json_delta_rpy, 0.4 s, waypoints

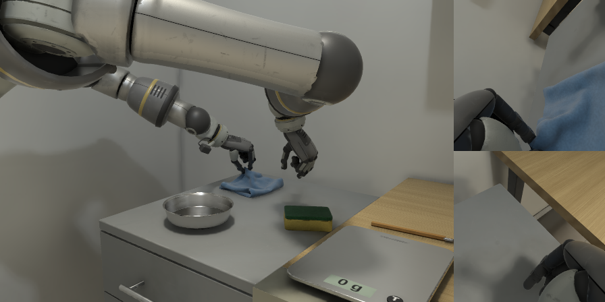R 731 -197 813, 15 50 -86, 31 -84 -44, 15, tips 13 19 104, 13 59 105, 5 36 62, -8 34 55, -18 32 50. L 820 1 764, 38 2 -93, -63 73 -24, 0, tips 13 -30 104, 14 -45 106, 6 -36 60, -8 -34 54, -18 -33 49. Camera -64 -654 1046, 76 62 -20, 63 -77 0

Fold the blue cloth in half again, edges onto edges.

{"right": {"position": {"x": -0.1, "y": 0.1, "z": -0.4}, "thumb": {"thumb_x": 0.2, "thumb_y": -0.4, "thumb_z": -0.1}, "index": {"index_x": -0.1, "index_y": -0.2, "index_z": 0.0}, "middle": {"middle_x": -0.1, "middle_y": 0.0, "middle_z": 0.1}, "ring": {"ring_x": 0.0, "ring_y": -0.1, "ring_z": -0.6}, "little": {"little_x": 0.2, "little_y": 0.0, "little_z": 0.1}}, "left": {"position": {"x": 7.1, "y": 10.7, "z": -0.9}, "rotation": {"roll": 3.7, "pitch": -5.9, "yaw": -8.4}, "thumb": {"thumb_x": 0.0, "thumb_y": -0.9, "thumb_z": -0.3}, "index": {"index_x": 0.2, "index_y": 1.7, "index_z": -1.1}, "middle": {"middle_x": 0.0, "middle_y": 0.0, "middle_z": 0.2}, "ring": {"ring_x": 0.0, "ring_y": -0.2, "ring_z": -0.4}, "little": {"little_x": 0.2, "little_y": 0.0, "little_z": 0.1}}}
